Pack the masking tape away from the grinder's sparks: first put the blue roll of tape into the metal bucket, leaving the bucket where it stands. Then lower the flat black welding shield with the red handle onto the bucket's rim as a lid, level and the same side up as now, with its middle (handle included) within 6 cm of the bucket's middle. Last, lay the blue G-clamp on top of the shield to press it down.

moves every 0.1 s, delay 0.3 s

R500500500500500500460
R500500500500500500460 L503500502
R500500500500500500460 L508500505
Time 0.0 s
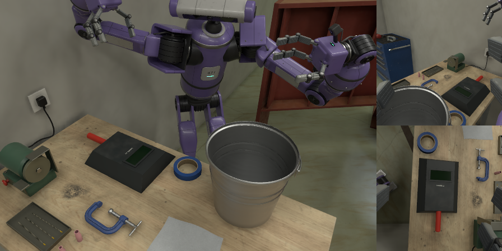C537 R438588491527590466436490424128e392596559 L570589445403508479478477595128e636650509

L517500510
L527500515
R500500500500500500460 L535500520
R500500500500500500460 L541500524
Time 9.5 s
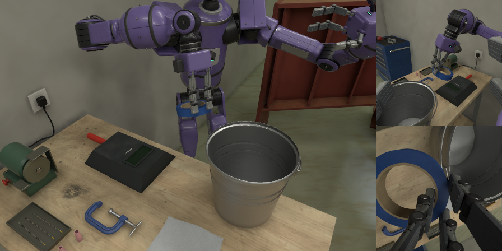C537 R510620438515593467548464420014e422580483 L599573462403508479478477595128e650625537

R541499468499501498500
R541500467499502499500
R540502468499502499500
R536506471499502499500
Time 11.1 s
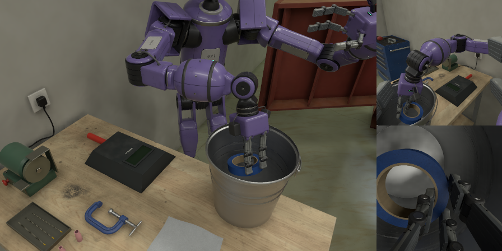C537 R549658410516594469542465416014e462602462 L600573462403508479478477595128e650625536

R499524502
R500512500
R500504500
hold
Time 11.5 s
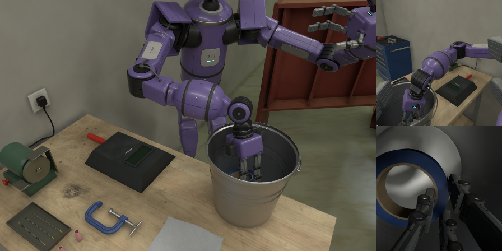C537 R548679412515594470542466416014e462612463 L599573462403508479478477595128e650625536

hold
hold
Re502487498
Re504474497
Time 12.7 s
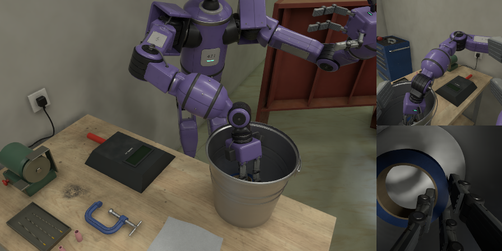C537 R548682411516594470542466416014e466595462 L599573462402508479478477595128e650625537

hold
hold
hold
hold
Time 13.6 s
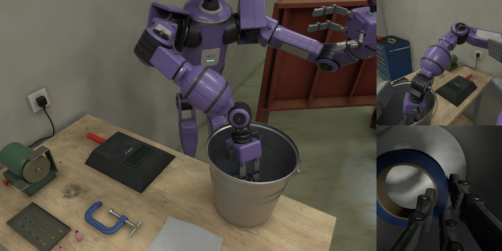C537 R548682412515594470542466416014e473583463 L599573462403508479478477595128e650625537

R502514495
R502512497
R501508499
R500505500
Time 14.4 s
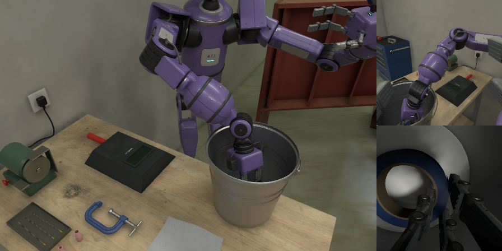C537 R550690409515594470543466416014e476590462 L600573462403508479478477595128e650625537

hold
hold
hold
hold
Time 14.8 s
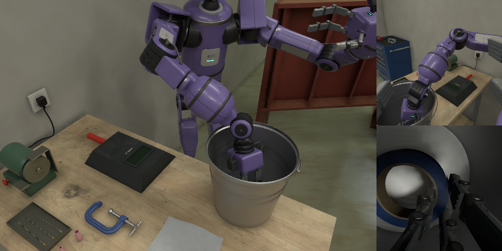C537 R550690409515594470543466416014e476590462 L600573462403508479478477595128e650625537

hold
R500497500
R500492500e500492501
R500483501
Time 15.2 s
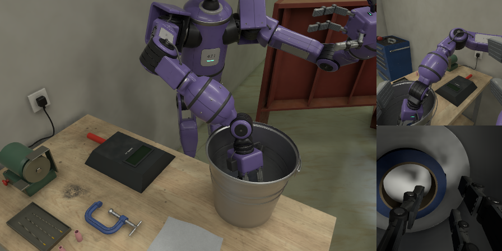C537 R550691409515594469543466416046e476590462 L600573462403508479478477595128e650625537

R499472502
R498462503
R498455505
R496451506500500500500
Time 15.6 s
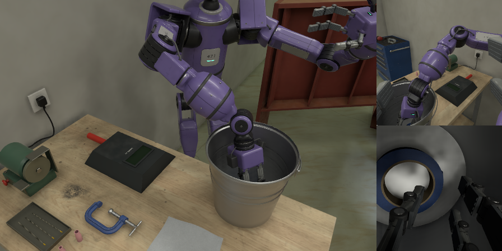C537 R550685409515594469543466416046e476587462 L600573462402508479478477595128e650625537

R496449508499500500500e486468510
R496449509e488469511
R496449509499500500500e486472512
R495449509e486473513
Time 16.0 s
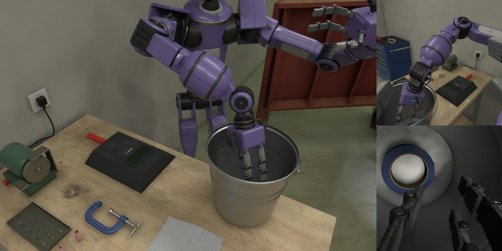C537 R549665411516594468542465417046e470576464 L600573462402508479478477595128e650625537

R494451510500501500500e486476513
R491454510500502500504e485477514
R484461512500502500500
R475471515500504500500
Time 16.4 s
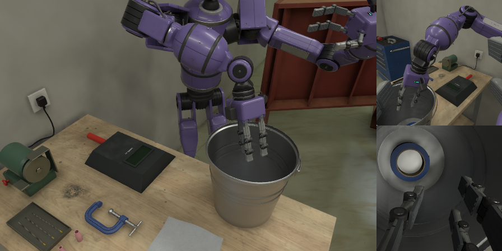C537 R546643416516593467542463417046e464563470 L600573462402508479478477595128e650625537

R467480518501506500500
R460487520501508500503
R457491522501509500500
R455495523501509500500e461496523
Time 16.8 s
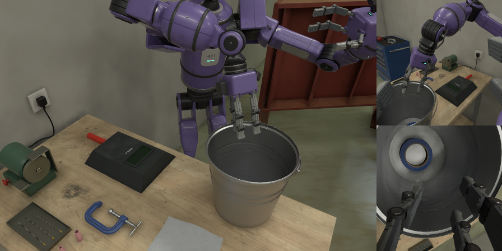C537 R538627421515593465538462415050e455554476 L600573462402508479478477595128e650625537

R454498523501509500500e462499524
R453501523502509501500e462502525
R453504523502509501500e463508524
R456504521501509500500e465508526
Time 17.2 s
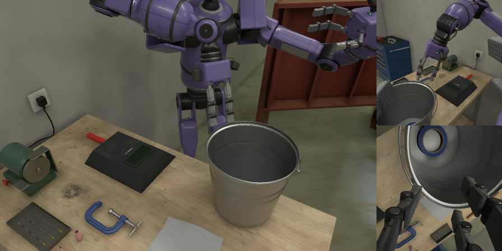C537 R519624431511593464526462411053e438551485 L600573462402508479478477595128e650625537

R461503519501508500500e469510524
R470503515501506501500e477509518
R481502510501504501500
R490502505
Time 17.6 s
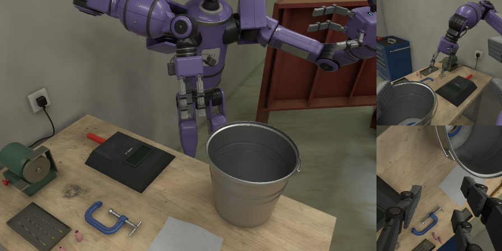C537 R500625440507593464514463408053e421554496 L599573462402508479478477595128e650625537

R496502501501501500500
R499500499500501500500
hold
hold
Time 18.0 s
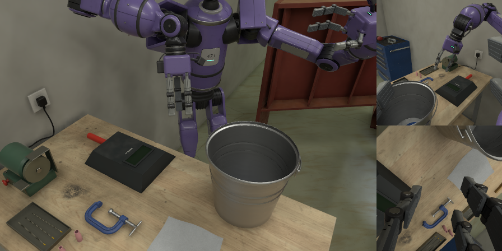C537 R492625444505593464510464407053e414557502 L599573462403508479478477595128e650625537

R500500501
R498503500501500500500
R494509500502501499500
R489515500504502498500
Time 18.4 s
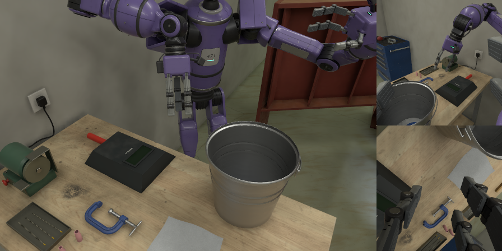C537 R492625444505593464509464407053e414557502 L599573462403508479478477595128e650625537

R485520501505503497500
R481525503506503496500
R476530504507504495500e483520511
R471534506508506495500e482522513
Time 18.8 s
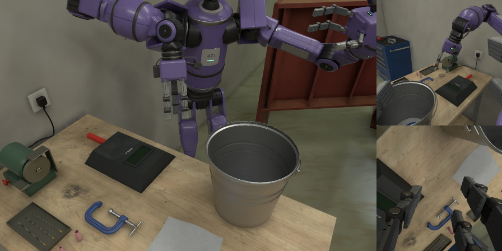C537 R489630444506595468507468406053e412559503 L600573462403508479478477595128e650625537

R466537508508507495500e481522517
R462537511508508495500e480520522
R457539515508509496500
R453539519508509497500
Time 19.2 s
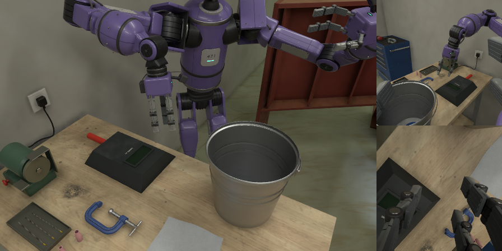C537 R478644446510597478498478402053e405567507 L600573462403508479478477595128e650625537

R450537522507510497500
R447535525506511498500
R445532529506511500500e489501536
R444527532505511501500e493495535
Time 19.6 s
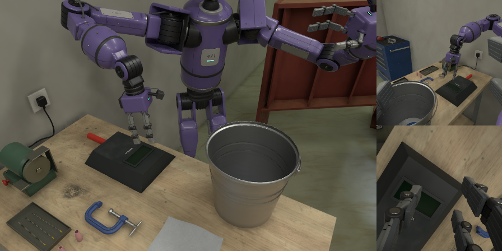C537 R458661453514598489484491402053e397574518 L600573462403508479478477595128e650625537

R443523535505511502500e495491536
R446517535504510503500e498489533
R449513534503509504500e501487529
R452509533503508505500e503485526
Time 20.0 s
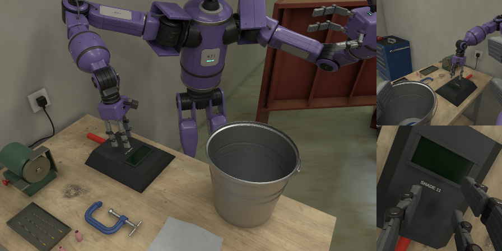C537 R434674465513599494467499405053e392575534 L599573462403508479478477595128e650625537

R457505531503507505500e505485522
R463502528503506505500e505486519
R469500524502505505500e506487514
R475498519501504504500e505488511
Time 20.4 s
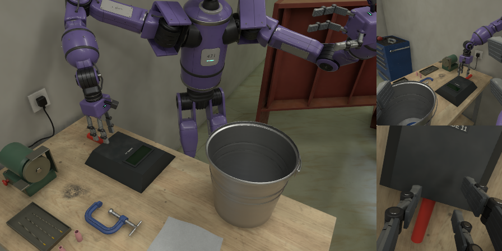C537 R412679480507600497455501411053e391569547 L599573462403508479478477595128e650625537

R482499514501503503500e504492507
R490499508e502495504
R496500503
hold
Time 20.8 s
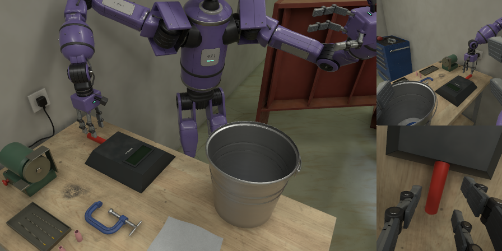C537 R399679489501600499449500414053e394564554 L599573462403508479478477595128e650625537

hold
hold
R500505501
R500511502
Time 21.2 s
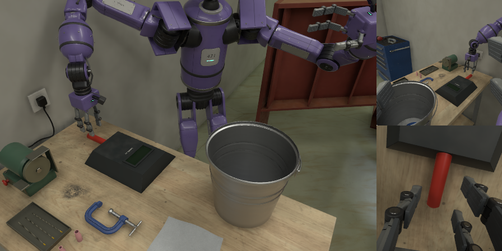C537 R397679491500600500448500414053e394562555 L600573462403508479478477595128e650625537

R500521502
R500528502501501500500
R500531501
R501530500500500501495
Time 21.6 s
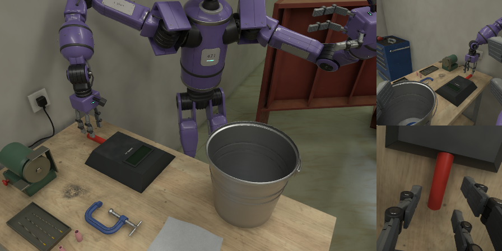C537 R397682491500600500448500414053e394563554 L600573462403508479478477595128e650625537

R502526500
R503520499500500500491
R503513498
R504508497
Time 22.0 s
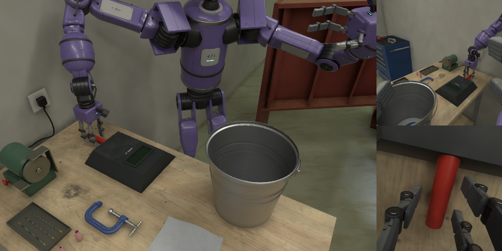C537 R397696492500600501448501415053e393567544 L599573462403508479478477595128e650625537

R504503497
R504501498
hold
hold
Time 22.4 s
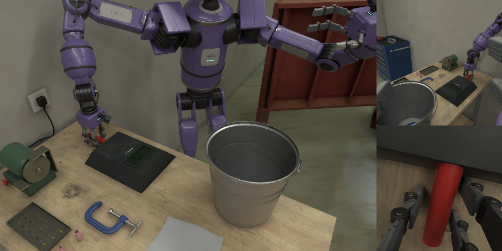C537 R399701491500600501448501415044e392570539 L599573462403508479478477595128e650625537

hold
R500500499500500500460
R500500499500500500460
R500500500499500500460
hold
R500500500500500500500
R500500500501500500463
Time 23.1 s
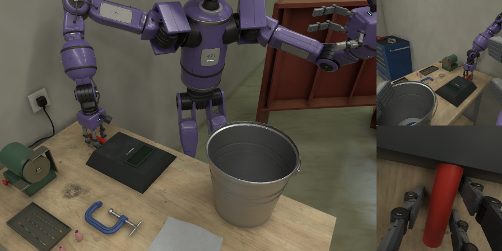C537 R400701490500600501448501415044e392570538 L600573462403508479478477595128e650625537

hold
R500500500500500500500
R500498500
R500493500
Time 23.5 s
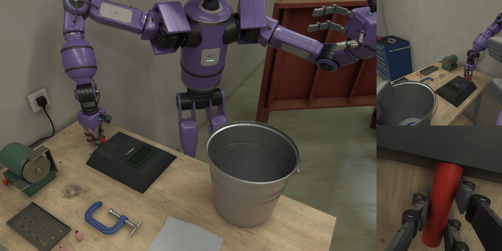C537 R400701490500600500448500415025e392570539 L600573462403508479478477595128e650625537

R500484500
R501475500e501491521
R502467500
R501464500
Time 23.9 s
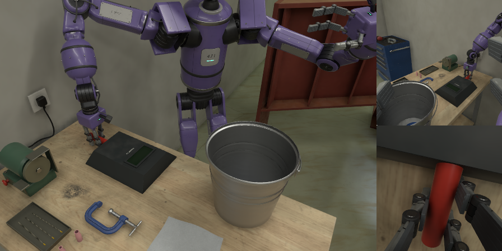C537 R399700490499600501448500415025e392570539 L599573462403508479478477595128e650625537

R500465500
R500467500
R501473500
R501481499
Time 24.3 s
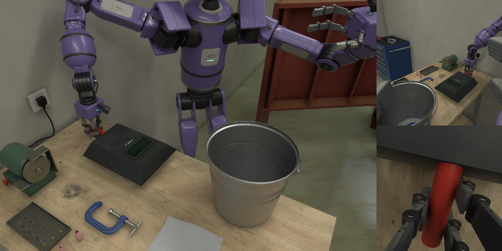C537 R400689490498600501448500415025e393565549 L599573462402508479478477595128e650625537

R500490499
R500496500
hold
hold
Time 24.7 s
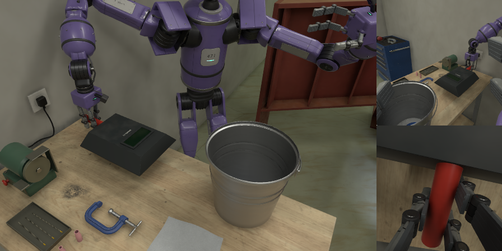C537 R400676490499600501448500415025e395561556 L599573462402508479478477595128e650625537

R501499500499500498500
hold
hold
R503495498
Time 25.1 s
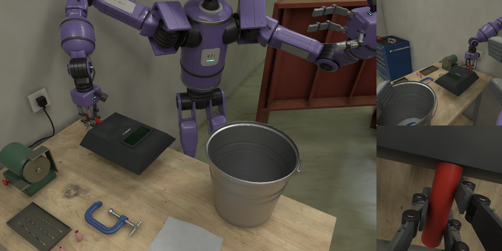C537 R400675490499600501448500415025e395561556 L599573462403508479478477595128e650625537

R506489497498500498500e501502507
R512479494e501501509
R518471492499501498500e502499509
R524463490e502498507
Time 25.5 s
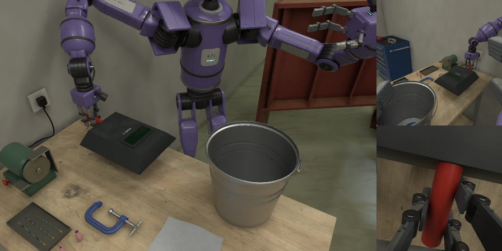C537 R400674490499600501448500415025e395561556 L599573462403508479478477595128e650625537

R528458488499501498500e502500505
R529455487e501501503
R528456487499501498500e500503498
R528455487e499504494
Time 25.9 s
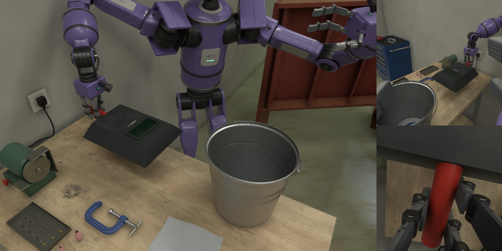C537 R409660486499600500447500415025e396560560 L599573462403508479478477595128e650625537

R529456486499501497500
R530457486
R531461485499501498500
R534469483499501498500
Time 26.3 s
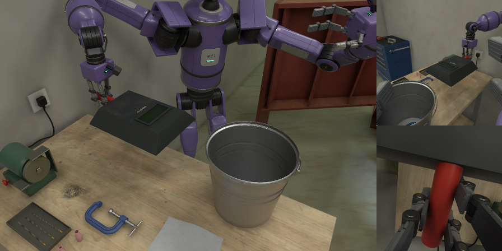C537 R421640481500600500445500416025e395561560 L599573462402508479478477595128e650625537

R539479481499501498500
R544489479499501498500
R547496478
R548499477499500497500
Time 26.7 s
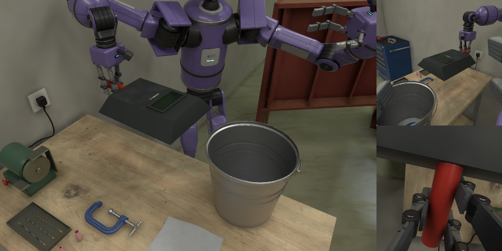C537 R435625474500600499444499417025e394563550 L599573462403508479478477595128e650625537

R549500477
R549500478498501498500
R549500477498501498500e521520444
R549500477e526516447
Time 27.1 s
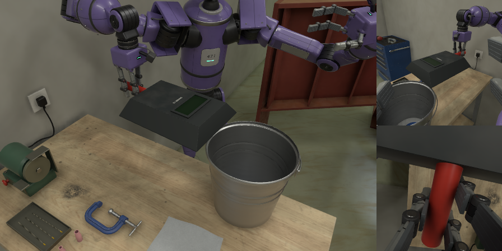C537 R456624465501600500442500419025e395570527 L599573462403508479478477595128e650625537

R549500478498500497500e531514451
R549501478e534512455
R548500478498501498500e536510459
R548500478e540507462
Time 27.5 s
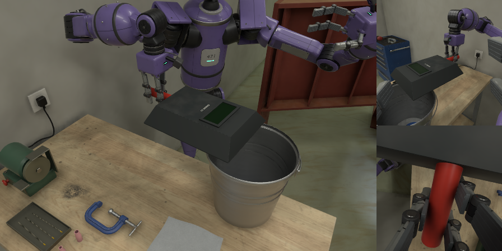C537 R477624455501600499441500419025e405580501 L599573462403508479478477595128e650625536

R548501478498500497500e540506467
R544505480498500497500e536506473
R536508483e530506480
R525514488e520508487
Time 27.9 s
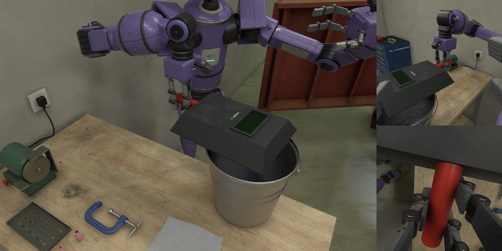C537 R498625446500600499439500421025e422584482 L599573462403508479478477595128e650625537

R515517493e509508494
R505519497498501498500
R500516499
R499510500499500498500
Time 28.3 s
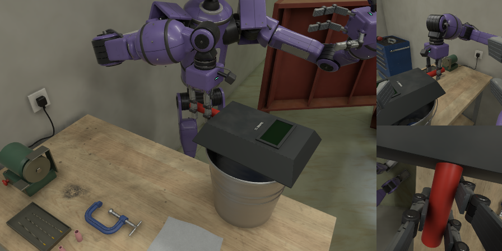C537 R513630439501600499439500421025e436587472 L600573462403508479478477595128e650625536

R500505500
R500501500
hold
hold
